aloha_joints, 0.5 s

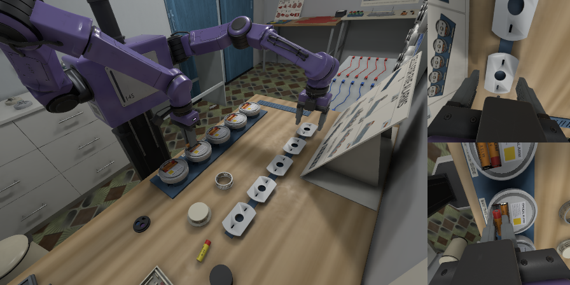R joints 137 6 48 116 -35 -55 -1, 368 -7 73, 0 0 -100, 100 3 0, 13. L joints 104 31 48 51 -33 -86 -54, 650 346 43, 0 0 -100, -100 -2 0, 70. Torso joints 731. Base. Camera 829 -316 485, -58 53 -62, 74 66 -13
[1.808, 0.545, 0.842, 0.884, -0.573, -1.500, -0.939, 0.75, 2.389, 0.099, 0.846, 2.029, -0.613, -0.961, -0.015, 0.14, 0.731, 0.000, 0.000, 0.000]

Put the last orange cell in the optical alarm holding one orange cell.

[1.808, 0.545, 0.842, 0.884, -0.573, -1.500, -0.940, 0.75, 2.382, 0.081, 0.842, 2.026, -0.621, -0.943, -0.004, 0.08, 0.731, 0.000, 0.000, 0.000]
